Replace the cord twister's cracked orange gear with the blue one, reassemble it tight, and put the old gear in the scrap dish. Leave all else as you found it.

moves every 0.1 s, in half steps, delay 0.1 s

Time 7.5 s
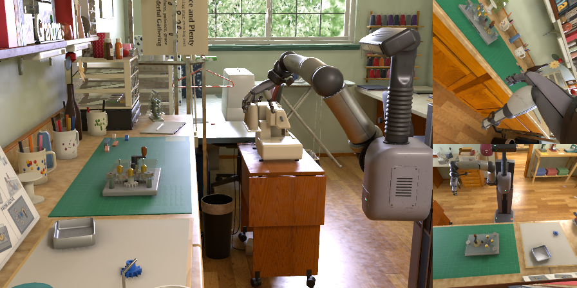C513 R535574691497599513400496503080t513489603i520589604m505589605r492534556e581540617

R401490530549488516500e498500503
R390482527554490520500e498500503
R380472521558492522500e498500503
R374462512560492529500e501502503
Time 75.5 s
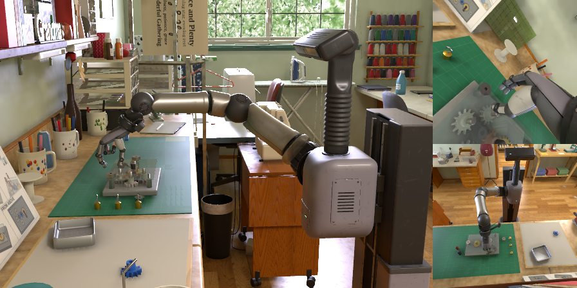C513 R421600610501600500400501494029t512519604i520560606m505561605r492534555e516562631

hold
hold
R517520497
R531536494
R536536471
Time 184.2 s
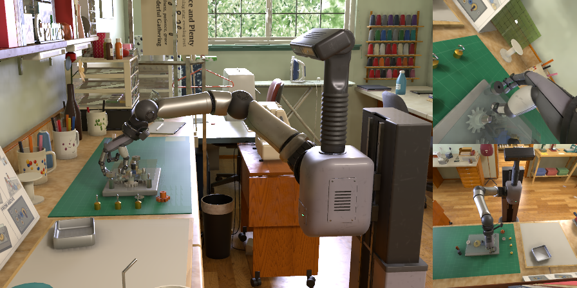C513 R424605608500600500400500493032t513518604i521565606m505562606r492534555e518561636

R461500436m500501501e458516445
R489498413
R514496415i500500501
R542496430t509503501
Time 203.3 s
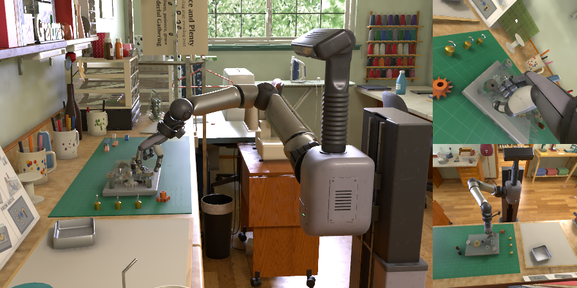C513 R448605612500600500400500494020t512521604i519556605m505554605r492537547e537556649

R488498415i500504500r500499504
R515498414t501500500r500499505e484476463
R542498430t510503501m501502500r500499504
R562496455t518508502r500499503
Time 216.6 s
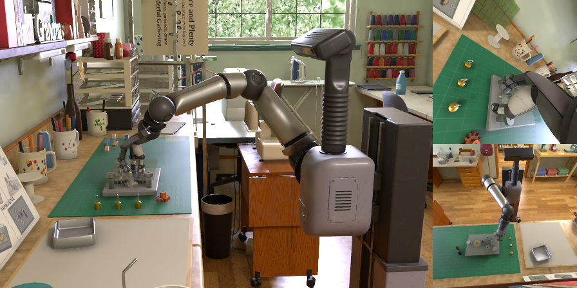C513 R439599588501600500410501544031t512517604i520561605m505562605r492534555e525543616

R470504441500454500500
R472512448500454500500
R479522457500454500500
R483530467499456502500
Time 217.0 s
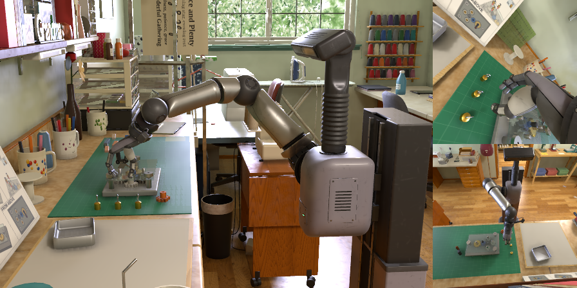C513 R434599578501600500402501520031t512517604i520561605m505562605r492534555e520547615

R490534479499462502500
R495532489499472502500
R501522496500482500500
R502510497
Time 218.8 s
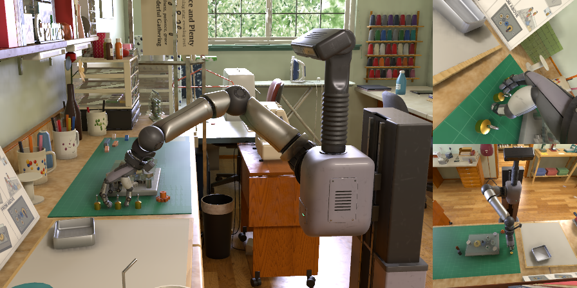C513 R432618573500600500400500493031t512517604i520561605m505562605r492534555e514554618

Rm500495500
Rt500503501i500496501m500495500
Rt500503501m500495500
Rt500504500i500496500m500495500
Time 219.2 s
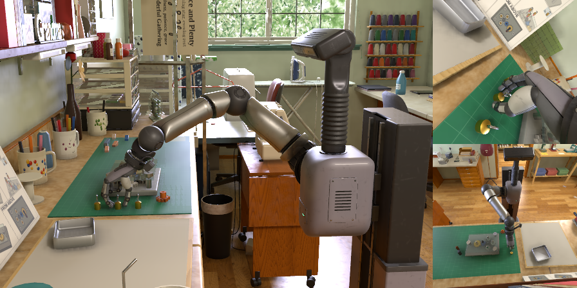C513 R432618573500600500400500493021t513522605i520556605m505555605r492534555e514554618

Rt500505500i499493500m500495500
Rt500506500m500495500
Rt500505500i500494500m500494500
Rt500500499i500493499m500500499
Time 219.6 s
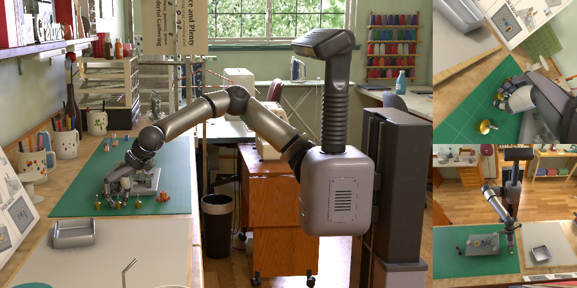C513 R432618573500600500400500493012t513526605i520550606m506550606r492534555e514554618

Rt500506498i500496499m500497498
Rt501514496i499495498m499495497r500500498
Rt502516496m499494498
Ri498495498r500500497
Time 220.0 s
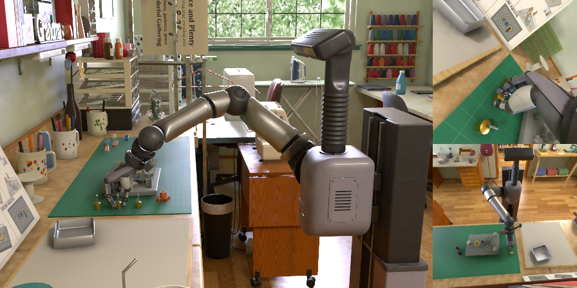C513 R432618573500600500400500493009t512527605i521548606m505549605r492534554e514554618

Ri498494497m500493497
Rt502512496i498493497r500500498
R501484498r500500498
R501462498
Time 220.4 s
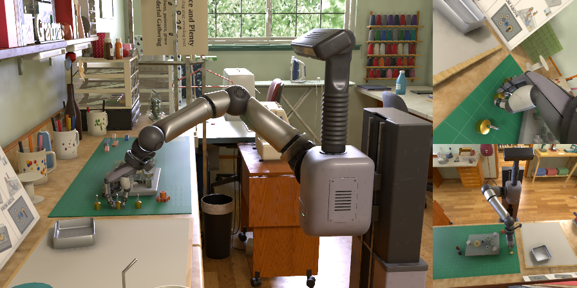C513 R432618573500600500400500493008t513528605i520549605m505549605r492534551e514554618

R502432501t501512496r500500498
R504408508
R506400531r500500498
R510406564
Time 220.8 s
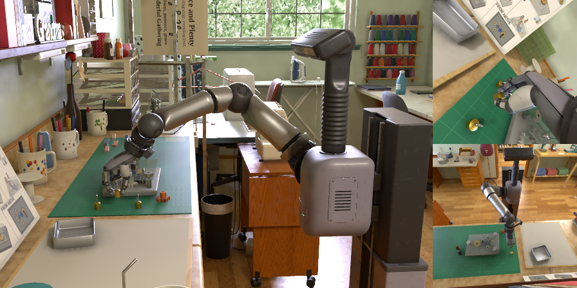C513 R431607574500600500400500493008t513528605i520549605m505549605r492534549e515552619

R512430600e535498569
R516458627r500501499e538508586
R517482637e541518590
R516496634e541522583
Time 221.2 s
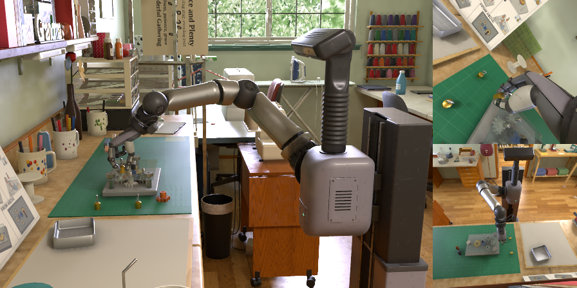C513 R433596590500600500400500493008t513528605i520549605m505549605r492534548e521551628

R513510605e531524564
R508526563t501513496r499501499
R504530527t501512496
R501522506
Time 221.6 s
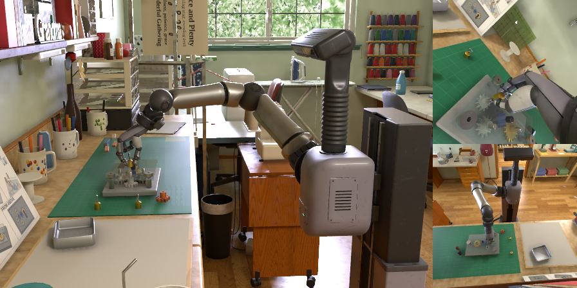C513 R435598607500600500400500493008t513528604i520549605m505549605r491535547e526554640

R501510498r500501500
hold
hold
hold
R502500497
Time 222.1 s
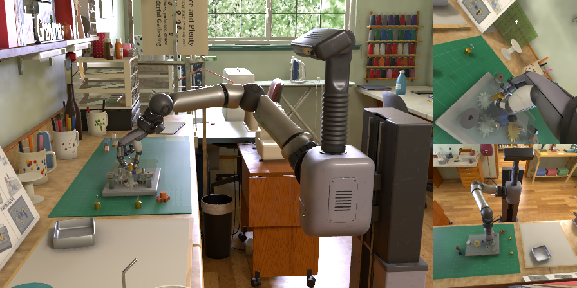C513 R435601607500600500400500493008t513528604i520549605m505549605r491536547e526555641

R501502496
R501506496
R499508497
R501510498
R501510498
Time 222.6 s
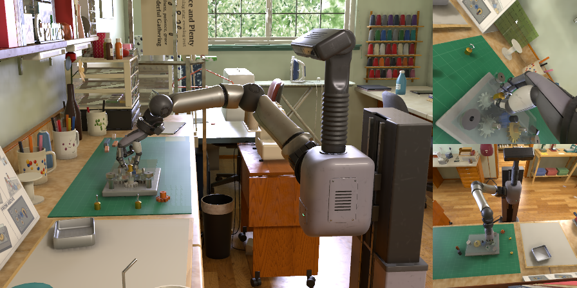C513 R435602607500600500400500493008t513528604i520549605m505549605r491536547e526555640

R501512498
R501512498
R501512498
R502510497
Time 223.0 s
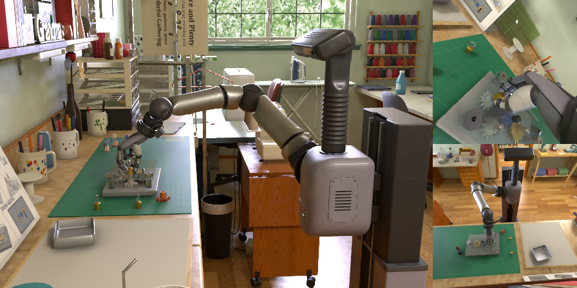C513 R435604607500600500400500493008t513528604i520549605m505549605r491536547e526556641

hold
R501500498t501513496
R501496498t501515495i499492497m500493497
R501494498t502517494i498491497m500492496
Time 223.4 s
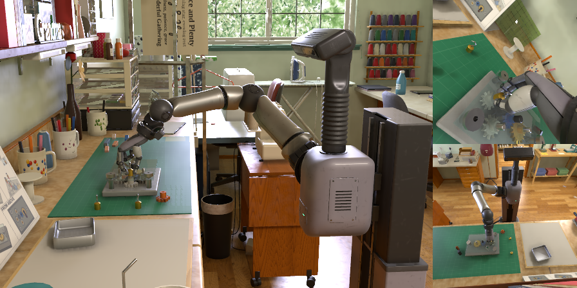C513 R435605607500600500400500493008t513528604i520549605m505549605r491536547e526556641

Rt501515495i498492498m500493497
Rt501512496i498494498m499494497
hold
hold
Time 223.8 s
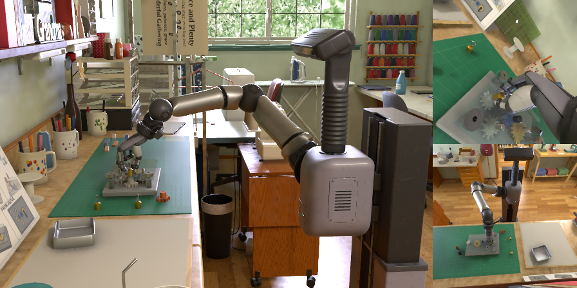C513 R435605607500600500400500493008t512528604i520549606m506549605r491536547e526556641

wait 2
Rt501509497i499495498m500496498
Rt500503500i500499500m500499500
Rt500499500i500501500m500501500
Rt500498500i500502500m500502500
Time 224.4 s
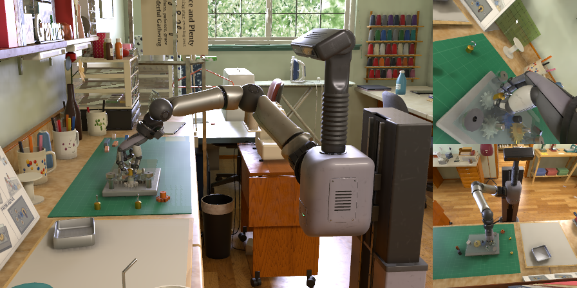C513 R435604607500600500400500493010t512527605i520549606m505549605r491536547e526556641

Rt500497500i500503500m500503500
Rt500496500i500505500m500505500
Rt500491500i500511500m500511500r500499504
Rt500493500m500509500
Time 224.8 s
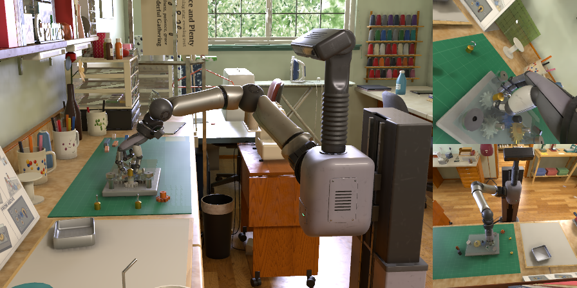C513 R435604607500600500400500493018t512523605i520554606m505554605r491536547e526556641

Rr500499504
Ri500502500r500499504
Rr500499504
hold
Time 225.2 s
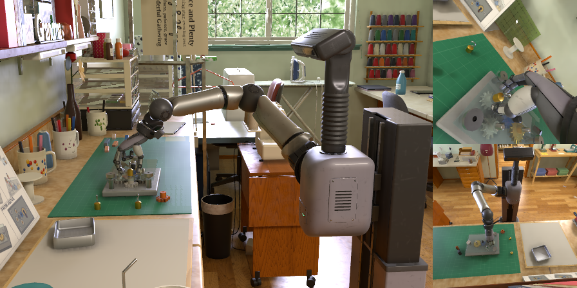C513 R435604607500600500400500493032t512517605i520562606m505562605r491535552e526556641

Rr500499502
hold
R501492498
R501470498
R500446493
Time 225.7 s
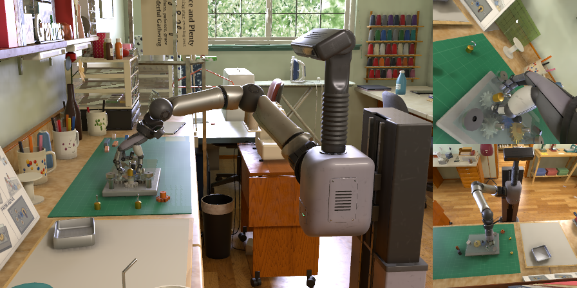C513 R435604607500600500400500493032t512517605i520562606m505562605r491534555e526556641

R491430474
R479434449
R461454418e455490431
R447478392e441500412
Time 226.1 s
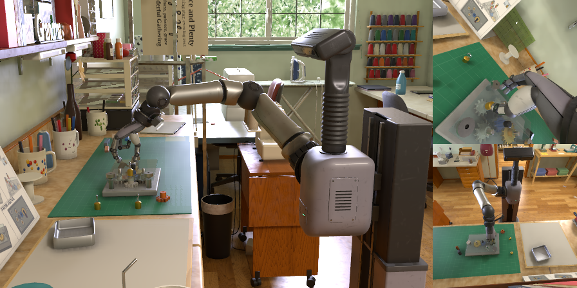C513 R433594603500600500400500493032t512517605i520562606m505562605r491534555e525553637

R440494378e434512398
R439510375e434522390
R446534384e442532400
R455560402e451538419
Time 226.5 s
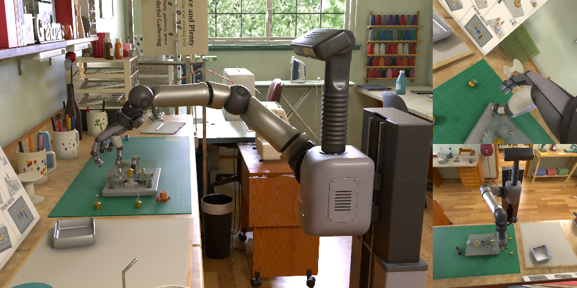C513 R423593584501600500400501493032t512517605i520562606m505562605r491534555e515554621

R470574434e466534450
R484570463e478526478
R496546485
R501522496
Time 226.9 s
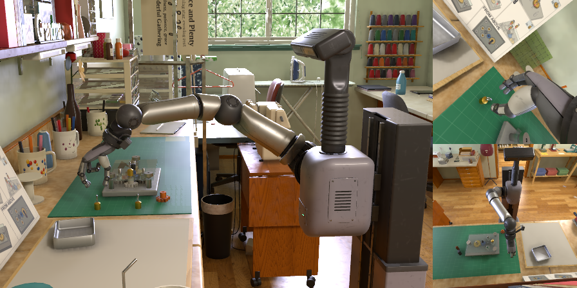C513 R418604573501600500400501493032t512517605i520562606m505562605r491534555e508560610

hold
hold
hold
R502524497499502502500
R504550498
